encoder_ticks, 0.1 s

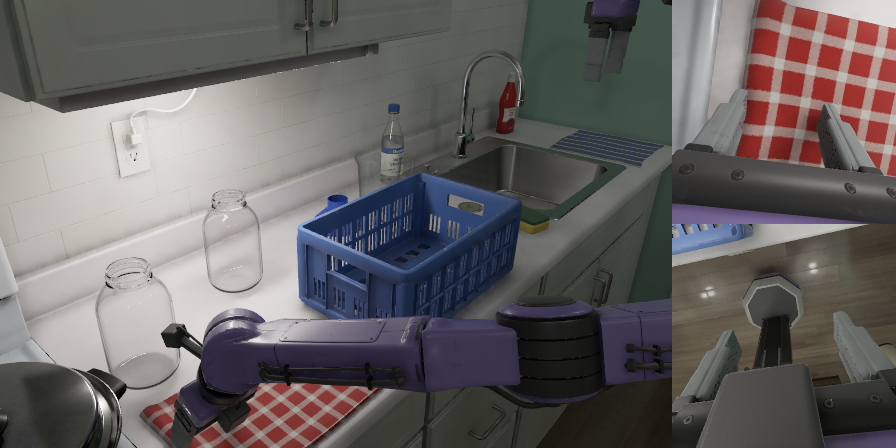R joints 158 23 48 75 101 131 168, 461 -165 431, 0 0 -100, 0 -100 0, 94. L joints 92 55 63 35 110 60 -46, 646 622 28, 47 0 -88, 0 -100 0, 69. Torso joints 784. Camera 113 924 620, 61 -66 -43, -73 -68 0
3847,2305,2594,2901,3192,3534,3960,94,3092,2673,2761,2442,3299,2732,1526,69,784

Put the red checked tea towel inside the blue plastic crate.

3847,2305,2594,2900,3192,3534,3960,94,3080,2671,2765,2439,3306,2723,1526,69,784
